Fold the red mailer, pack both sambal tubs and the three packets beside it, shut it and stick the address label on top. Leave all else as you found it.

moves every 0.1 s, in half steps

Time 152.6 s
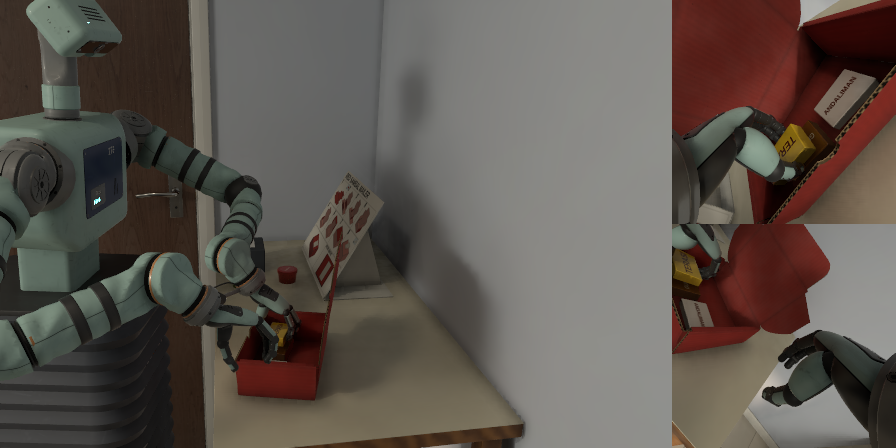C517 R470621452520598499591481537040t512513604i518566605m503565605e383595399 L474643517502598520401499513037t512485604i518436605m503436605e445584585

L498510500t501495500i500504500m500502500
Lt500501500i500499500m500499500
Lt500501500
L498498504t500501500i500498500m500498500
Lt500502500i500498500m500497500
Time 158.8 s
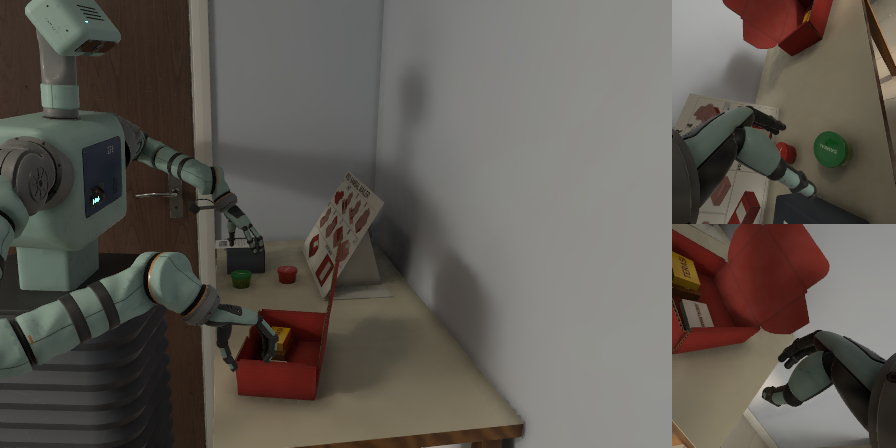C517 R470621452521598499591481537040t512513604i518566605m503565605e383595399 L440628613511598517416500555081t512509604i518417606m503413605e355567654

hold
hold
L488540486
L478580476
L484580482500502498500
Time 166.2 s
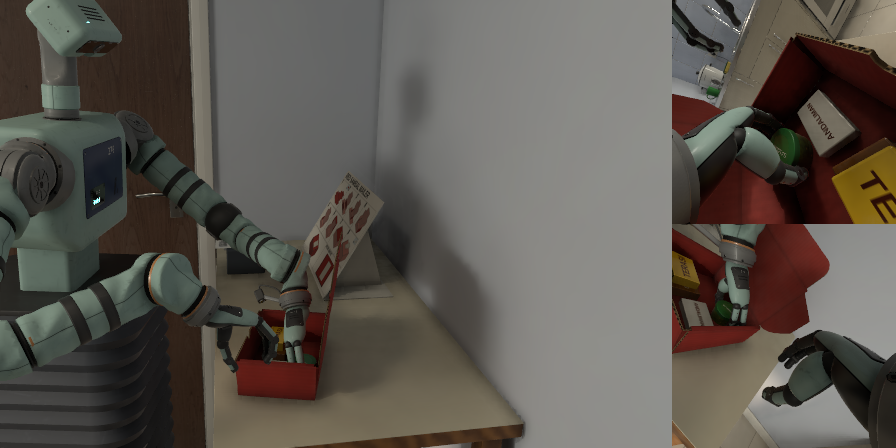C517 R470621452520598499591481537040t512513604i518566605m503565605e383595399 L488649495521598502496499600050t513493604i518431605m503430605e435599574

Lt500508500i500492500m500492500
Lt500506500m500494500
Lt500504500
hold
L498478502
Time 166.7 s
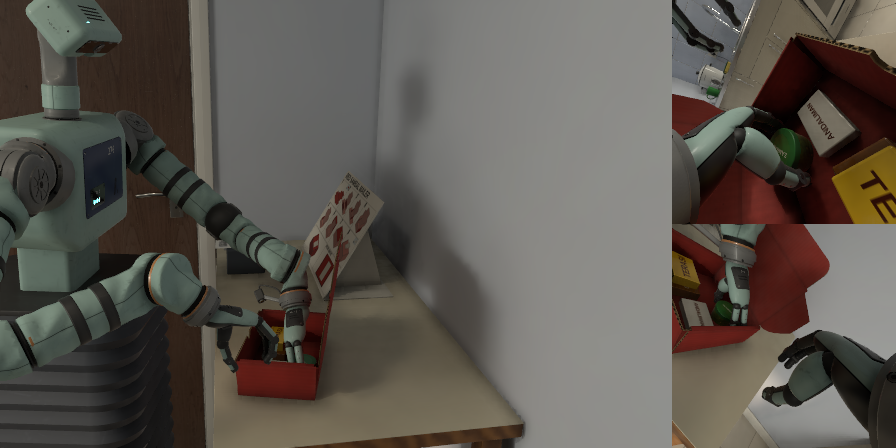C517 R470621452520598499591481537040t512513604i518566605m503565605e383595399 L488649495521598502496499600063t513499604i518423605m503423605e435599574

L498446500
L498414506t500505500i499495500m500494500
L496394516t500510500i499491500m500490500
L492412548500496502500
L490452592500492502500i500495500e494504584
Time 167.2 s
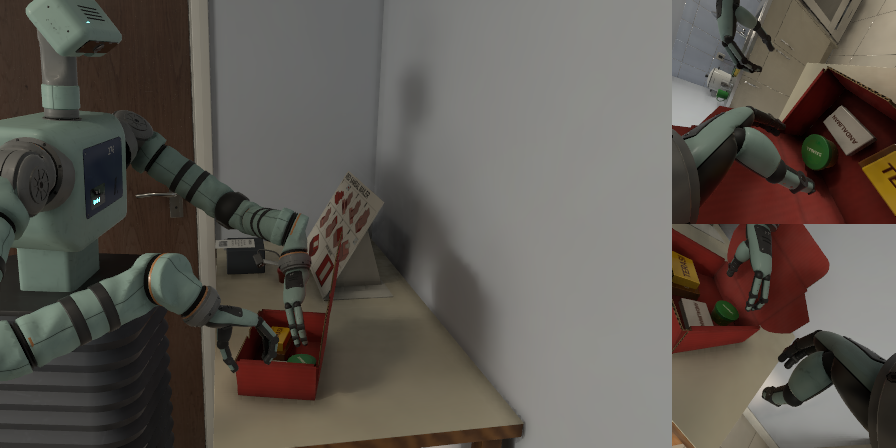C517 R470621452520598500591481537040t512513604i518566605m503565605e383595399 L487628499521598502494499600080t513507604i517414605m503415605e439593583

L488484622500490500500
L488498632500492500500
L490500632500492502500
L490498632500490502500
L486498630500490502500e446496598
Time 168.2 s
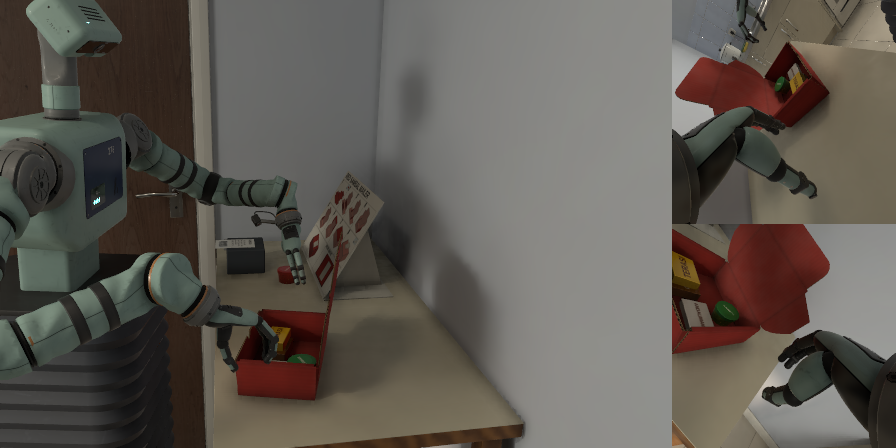C517 R470621452520598499591481537040t512513604i518566605m503565605e383595399 L480627565521598505478500598081t513509604i518415606m503413605e411592635

L486498630502490502500
L484500628502490502500
L484504628500490500500e436474540
L486504628500490500500e442480530
L488502622502490500500
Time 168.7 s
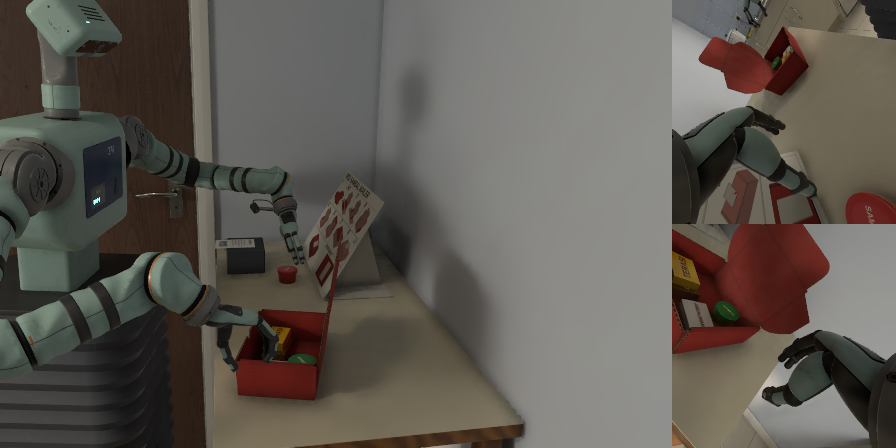C517 R470621452521598499591481537040t512513604i518566605m503565605e383595399 L475628604520598506468501595081t513509604i518415606m503413605e393583648

L488500610502492500500
L490498584502494500500
L494498548
L498498520502498500500
hold
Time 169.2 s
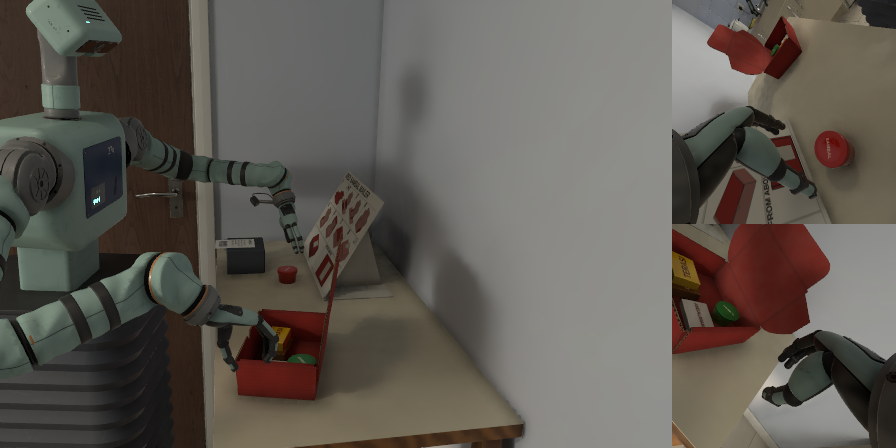C517 R470621452520598499591481537040t512513604i518566605m503565605e383595399 L473628622520598508464500593081t513509604i518415606m503413605e387580651

L498496500500498500500
hold
hold
hold
hold
L498498496
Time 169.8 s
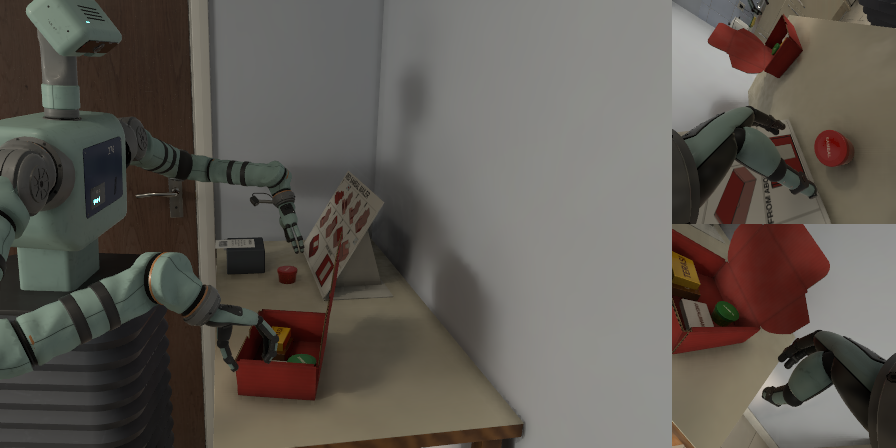C517 R470621452520598499591481537040t512513604i518566605m503565605e383595399 L473628623520598508463500593081t513509604i518415606m503413605e387580651

hold
L498496498
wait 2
L482540494
L468582488
L476584492
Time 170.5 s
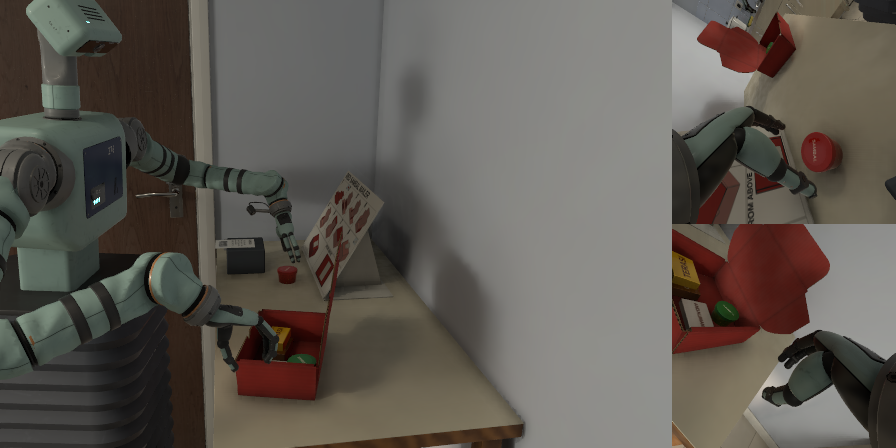C517 R470621452520598499591481537040t512513604i518566605m503565605e383595399 L471635622520598508463500593081t513509604i518415606m503413605e384585649

L490568498t500495501i500500499m500503500
L498548500t500494501i500502500m500505500
L498528500i500502500
L498512500i500500499m500503500
Li500498499
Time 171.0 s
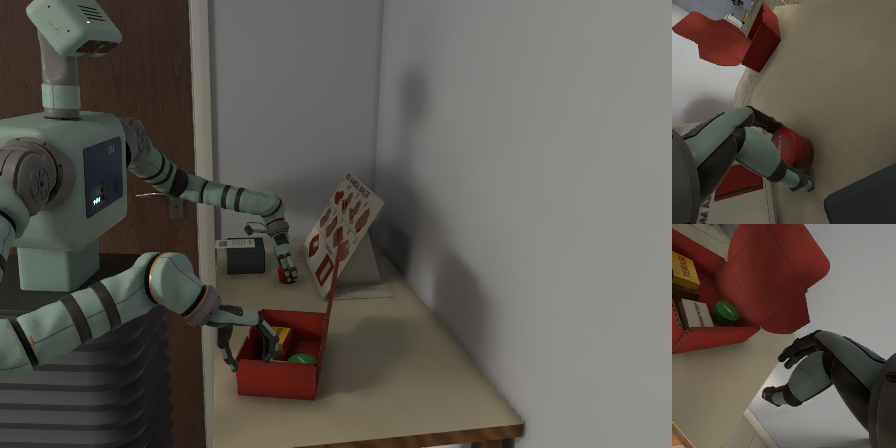C517 R470621452520598499591481537040t512513604i518566605m503565605e383595399 L469650621520598508463500593071t513503605i517420607m503418605e384592645

Li500497498
Lt500499500i500493498m500501500
Lt500492501i500498499m500503500
Lt500496500i501497498m500505500
Li501498499m500505500
Lt500499499i501496498m500505500
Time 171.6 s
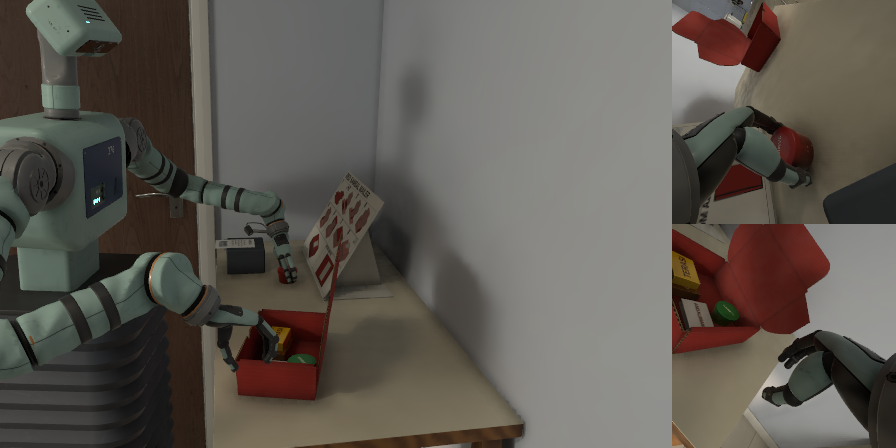C517 R470621452520598499591481537040t512513604i518566605m503565605e383595399 L469650621520598508463500593063t513498605i518421607m503423605e384592645

Lt500498499i500496498m500505500
Lt500497499i500496498m500505500
Lt500496500m500505500
Lt500494500i500492498m500505500
Lt500494500m500505500
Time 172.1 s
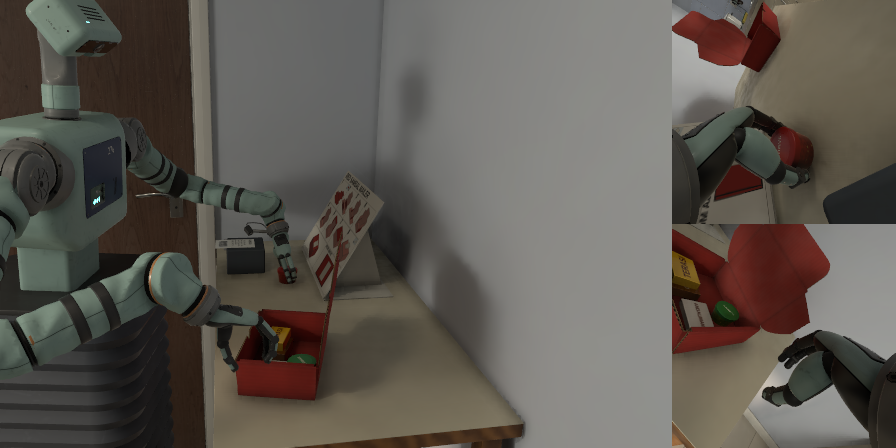C517 R470621452520598499591481537040t512513604i518566605m503565605e383595399 L469650621520598508463500593057t513494604i518420607m503430605e384592645

Lm500505500
Lt500499500i500498499m500501500
Lt500491499i500505501m500503499
Lt500483499i500511503m500505499
L498494498t501479497i500513502m500507498
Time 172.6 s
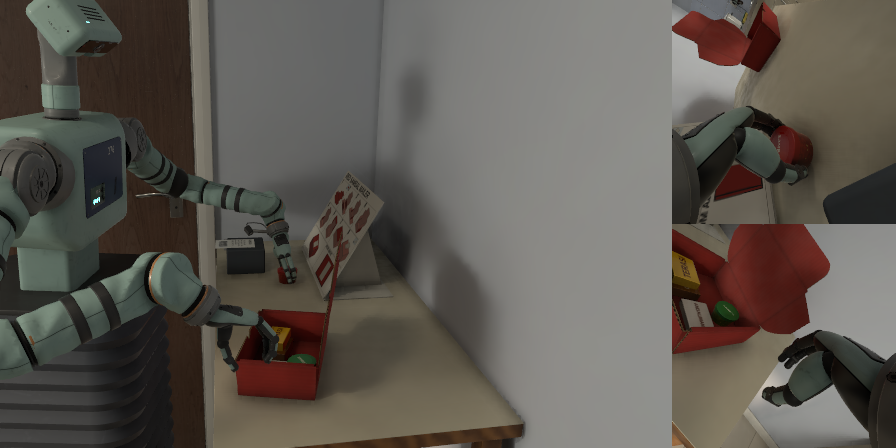C517 R470621452520598499591481537040t512513604i518566605m503565605e383595399 L469650621520598508463500593052t513489604i518418606m503430605e384592645

L496476498t500482498i500510502m500509499
L496454500t500483497i500508501m501514498
L496430500i500505500m501515497
L498416498t500482496m501514497
L498424500
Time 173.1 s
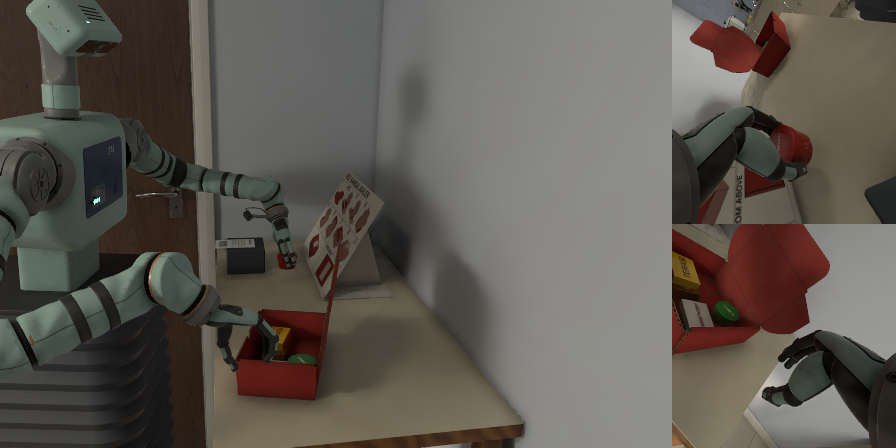C517 R470621452520598499591481537040t512513604i518566605m503565605e383595399 L469636621520598508463500593046t514487605i518426607m503430606e383583650

L500442500
L500464500
L498480500
L498488498
hold
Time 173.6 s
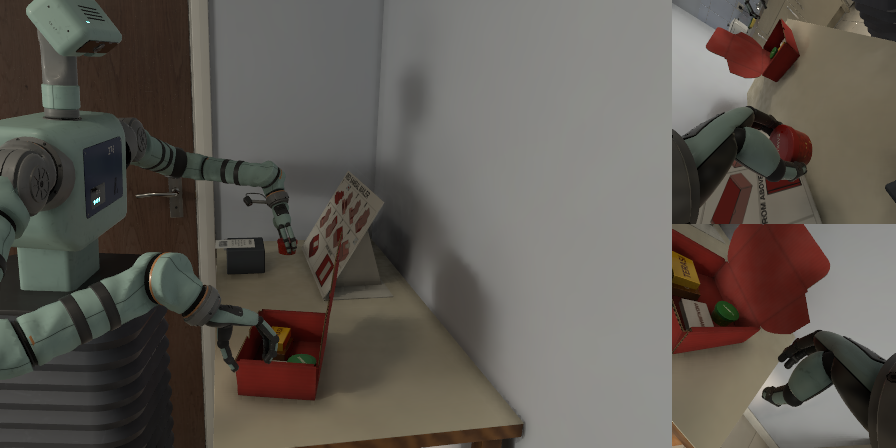C517 R470621452520598499591481537040t512513604i518566605m503565605e383595399 L469628621520598508463500593046t514487604i518427607m503430606e383578652

L498496500
hold
L500496492500502500500
L506496450500506500500t498482496i500502500
L514496404500508500500
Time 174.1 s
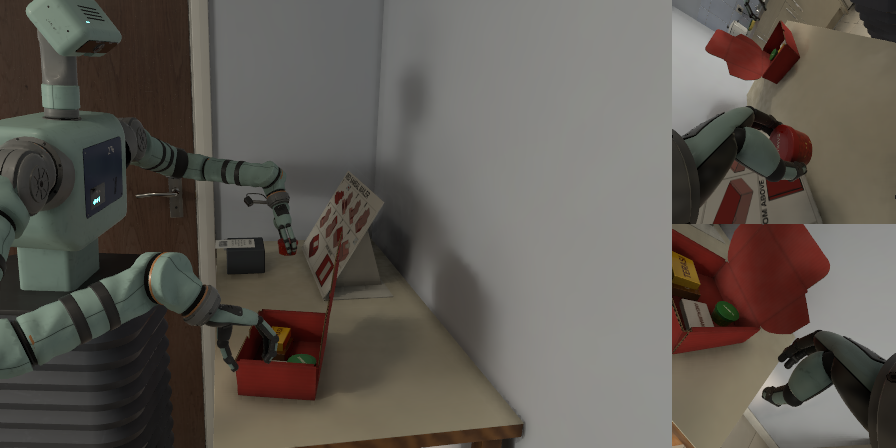C517 R470621452520598499591481537040t512513604i518566605m503565605e383595399 L469628619520598508464500593046t514487604i518427607m503430606e385579651

L520492384500510500500
L522490380500512500500e562532468
L520492380500512500500e566536460
L520496380500510500500
L520498382498510500500
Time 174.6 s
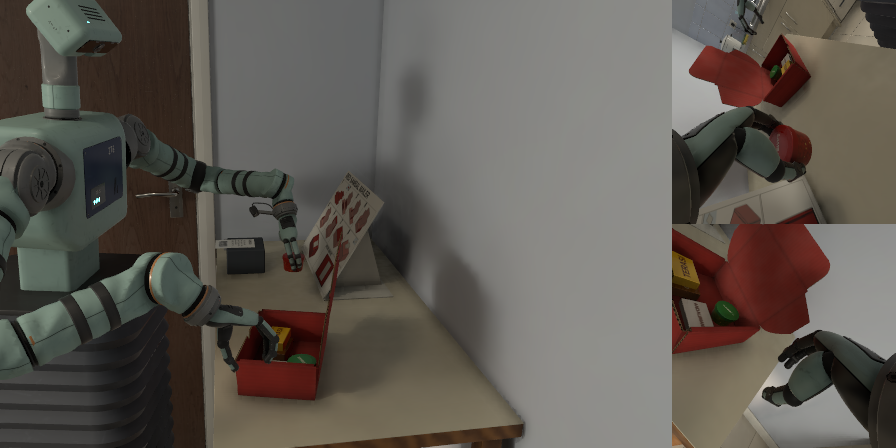C517 R470621452520598499591481537040t512513604i518566605m503565605e383595399 L477628584520598506474499597046t513486604i518427607m503430606e403587642

L520498382498510498500
L518500382500512498500
L518500382500512500500
L518496382498510500500e564524420
L518494382498510500500e558520414
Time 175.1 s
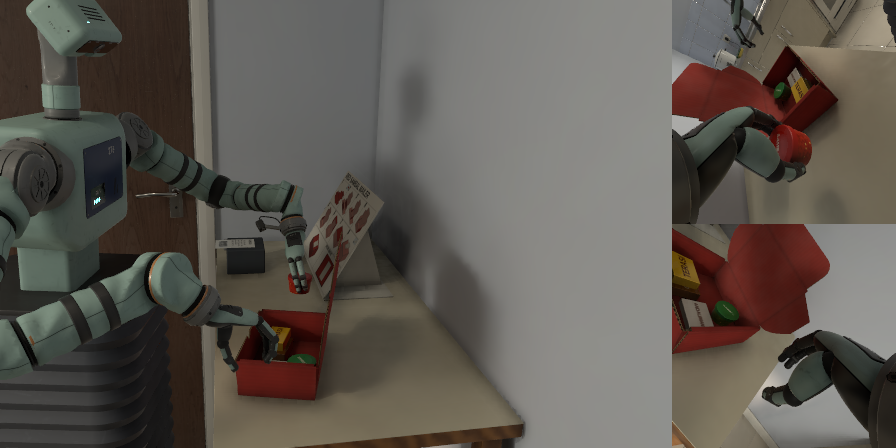C517 R470621452520598499591481537040t512513604i518566605m503565605e383595399 L483628552520598504485499599046t513486604i518427607m503430606e422594624

L516496384498512498500
L514496384498512498500
L514498384500510500500
L514504392500510500500
L508536434498506498500
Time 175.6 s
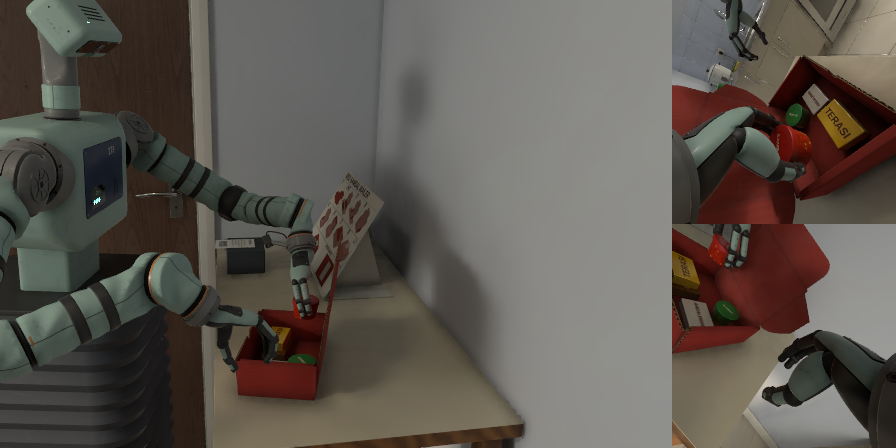C517 R470621452520598499591481537040t512513604i518566605m503565605e383595399 L489629520520598502495499600046t513486604i518427607m503430606e436594599

L502570480
L498580502
L496572506
L496550506
L498528504t500487498m501511498
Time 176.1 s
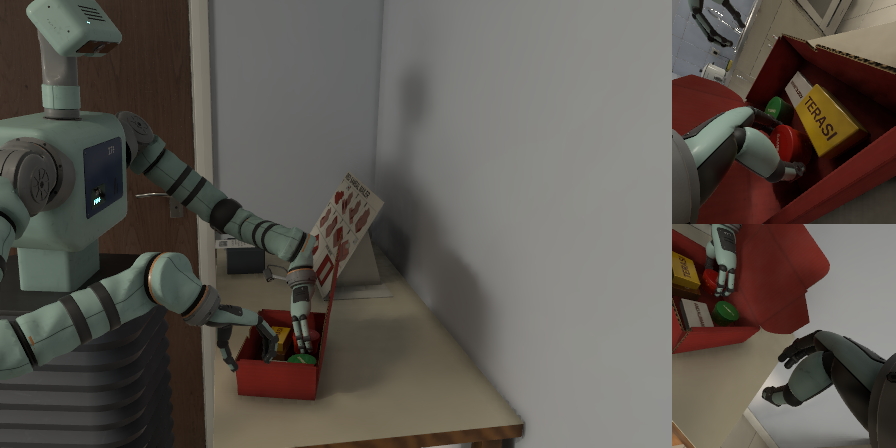C517 R470621452520598499591481537040t512513604i518566605m503565605e383595399 L489646517520598501496500600046t513486604i518427607m503430606e432601593

L498512502t500495499i500501500m500504499
L498502502t500501500i500499500m500499500
Lt500501500i500498500m500499500
Lt500502500i500497500m500498500
Lt500502500i500497500m500498500
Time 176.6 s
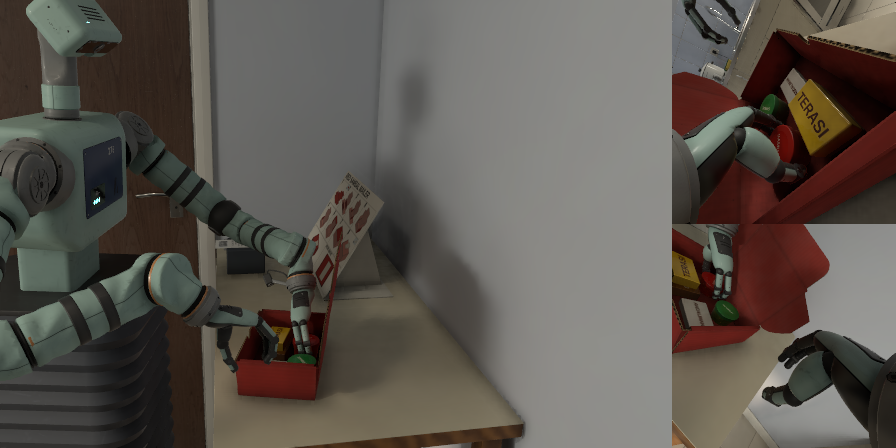C517 R470621452520598499591481537040t512513604i518566605m503565605e383595399 L489649517521598501496500600050t513489604i518425607m503428606e431602593

Lt500506500i500494500m500494500
Lt500510500i500492499m500495500
Lt500508500i500493499m500497500
hold
L498492502i500500499
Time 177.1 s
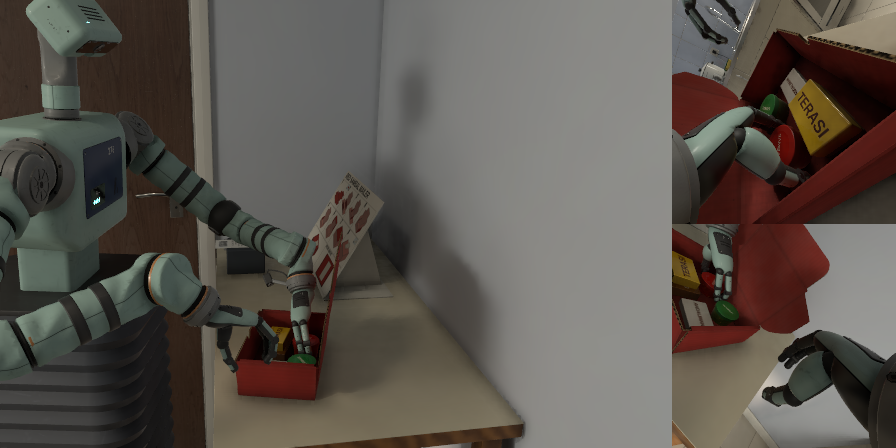C517 R470621452520598499591481537040t512513604i518566605m503565605e383595399 L489649517521598501496500600066t513498604i518416606m503423606e431602593

L498464500i500501499
L498432500t500496500i500499499m500502499
L498410506t500492500i500502499m500508500
L498402516500496500500t500494501i500505499m500511500e518470524
L492424536494478500500t500495500m500505500
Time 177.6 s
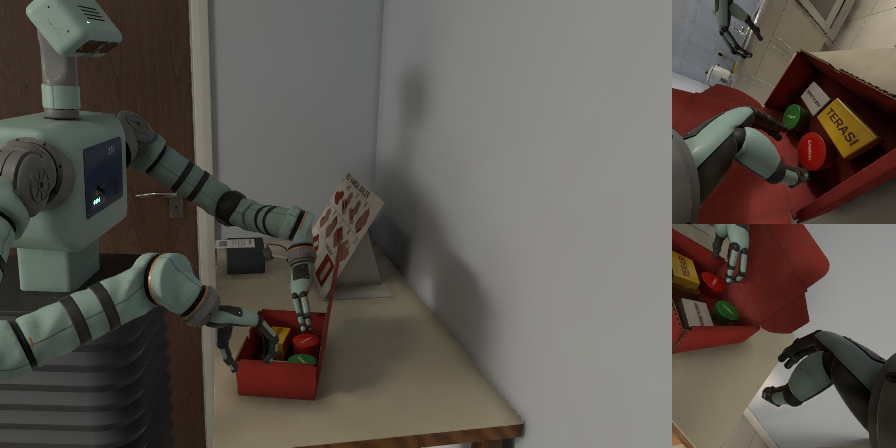C517 R470621452520598499591481537040t512513604i518566605m503565605e383595399 L489631518521598502494500600055t513493604i518422607m503429605e435596597

L484456556490458502500t500496500m500505500
L480476572488448502500i500504499
L478484580488448500500t500496500i500508499
L476488584488448500500i500509499
L478490584488448500500t500495500i500499500m500503500
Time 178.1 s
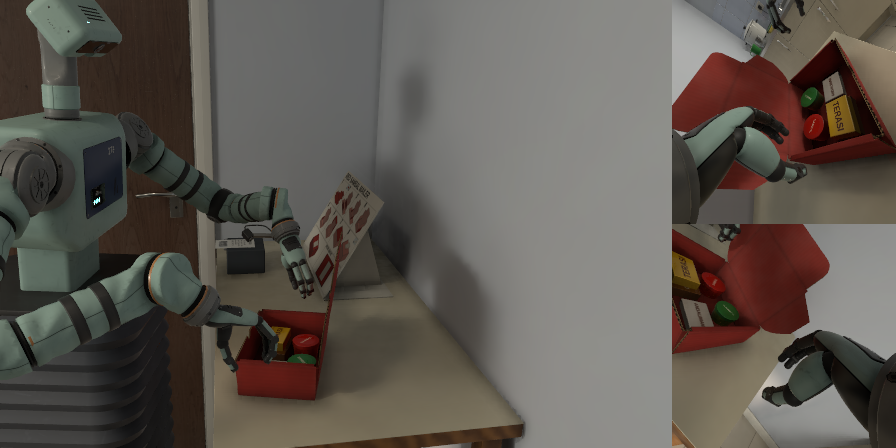C517 R470621452520598499591481537040t512513604i518566605m503565605e383595399 L484624537521598500451510587043t513488605i518432605m503434605e423600615

L476490580488448500500t500499500i500501500m500501500e432526544
L476490576488448502500t500497500i500503500m500502500e432528534
L478492572488450502500t500501500i500504500m500499500
L480492566490456500500
L486494546496470500500
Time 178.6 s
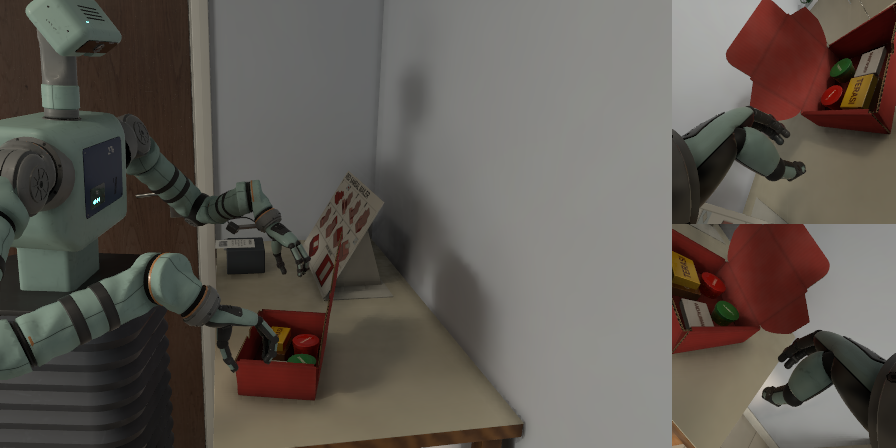C517 R470621452520598499591481537040t512513604i518566605m503565605e383595399 L478621557521598498418518554039t513486605i518434605m503435605e406606625

L492496524498484500500
L496498508
hold
hold
hold
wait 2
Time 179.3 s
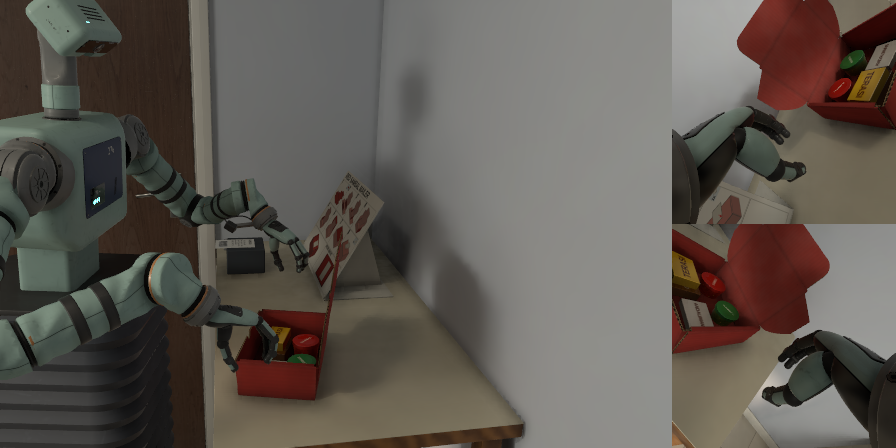C517 R470621452520598499591481537040t512513604i518566605m503565605e383595399 L477621560521598499414519548040t513487605i518434606m503434605e403606625

L498496502
hold
L498498502
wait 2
R522460518500508498500 L514484500502492512500t500503500i500498500m500497500
R548424536502516498500 L530472498504486522500t500509500i500492500m500492500
R558412542504520500500 L540470498506486526500t500509500i500492500m500491500
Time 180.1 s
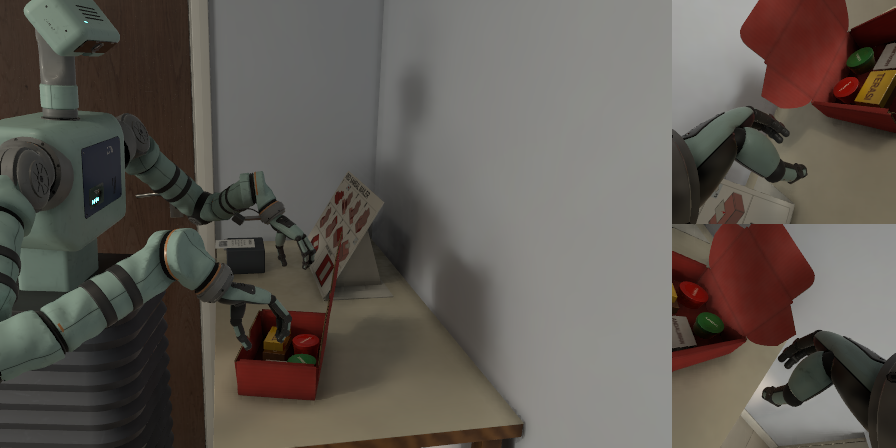C517 R477611457521598499594480529040t512513604i518566605m503565605e392595401 L481618560510599502410508542049t513491605i518430606m503430605e410604623

R556412542504520500500 L540468498506486526500
R556410542504520500500 L536466498504486524500
R554408542504518500500 L532466496504486524500i500499500
R554410542504518498500 L532468496506486524500
R554414544504520498500 L534468496506486524500
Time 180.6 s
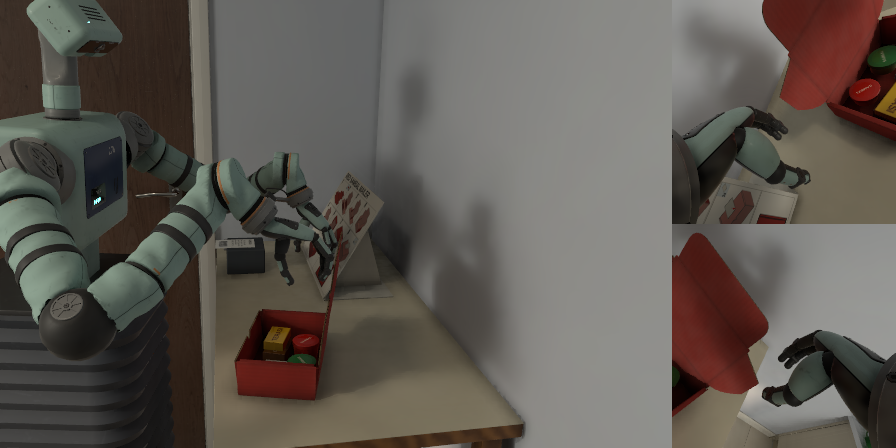C517 R493587468520598499597480510040t512513604i518566605m503565605e422586411 L490610559485599506406484530058t513496605i518426606m503425605e429593616

R550432560504520498500 L538468498504486524500
R540454580504518498500 L538470498504484524500
R526480596504516498500 L536470498504484524500
R514504598504512498500 L534470498504486524500
R510530562502506498500 L534472498506486524500
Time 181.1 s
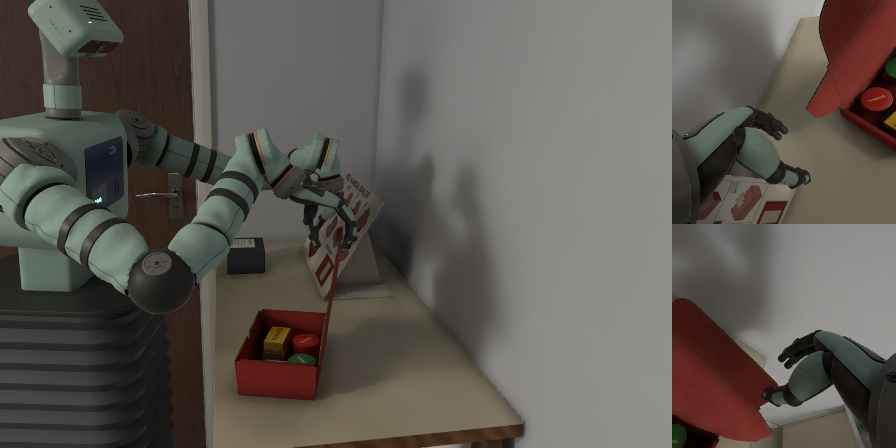C517 R502582491521598499598479495040t512513604i518566605m503565605e442579432 L501603559460592506410460516058t513496605i518426606m503425605e442578607

R508548520t500503500i500497500m500497500 L534470498506486524500
R506548498t500509500i500492500m500492500 L536468494504486524500
R504536494t500505500i500495500m500495500 L534470494504486522500
R500518496t500505500i500495500m500495500 L518482496504492512500
Rt500504500i500495500m500495500
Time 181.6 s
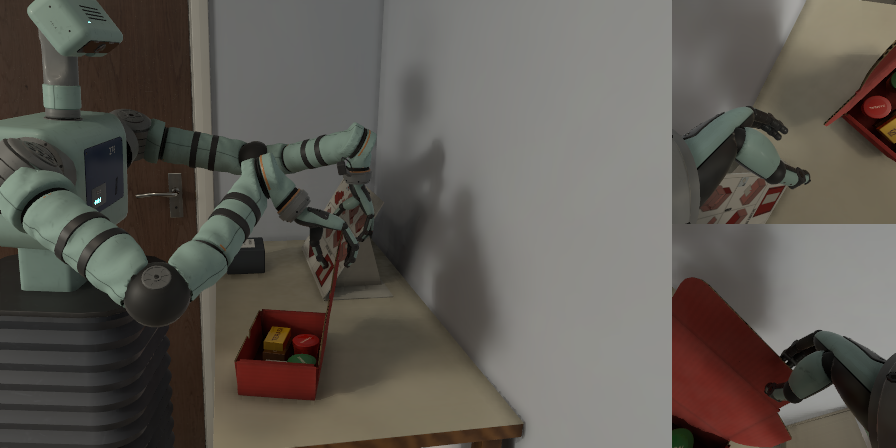C517 R504592491521598499598479495027t513519604i518559605m503559605e440584433 L508597558443582503418443505058t513496605i518426606m503425605e450564593

hold
R496496504t500504500i500495500m500495500
Rt500504500i500495500m500495500
Rt500504500i500495500m500495500
Rt500504500i500495500m500495500
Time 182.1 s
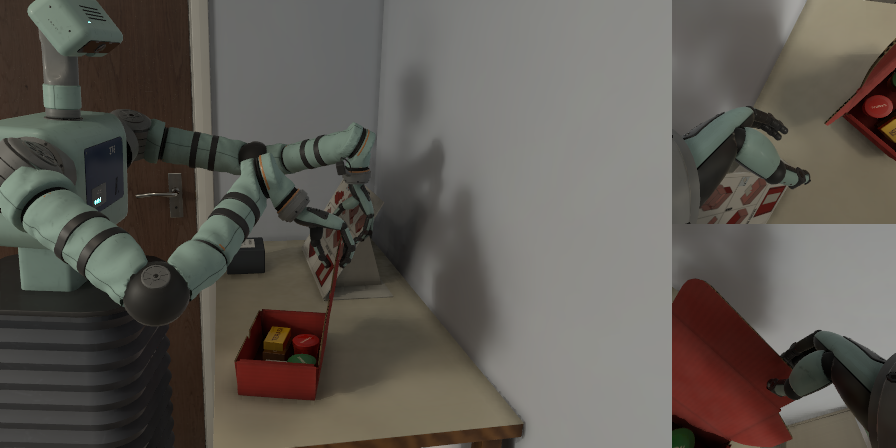C517 R504592492521598499598479495014t513525605i517552605m503551605e440584433 L508597558444583504417444505058t513496605i518426606m503425605e450564594

Rt500504500i500495500m500495500
Rt500505500i500495500m500495500
Rt500505500i500495500m500495500 L496496502
Rt500505500i500494500m500494500
Rt500505500i500495500
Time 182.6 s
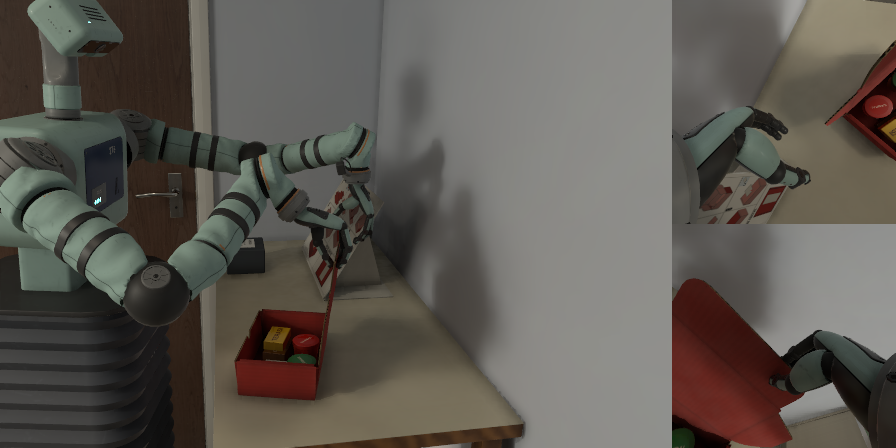C517 R504592492521598499598479495001t513531605i518545606m503544606e440584433 L508597558444583504417444505058t513496605i518426606m503425605e450564594

Rt500502500m500499500
Rt501513495i499491496m501496497
Rt503526487i498483491m501493495
R498498500500502496500t505534480i498479487m501489493
R492498500498502480500t505532481i498480488
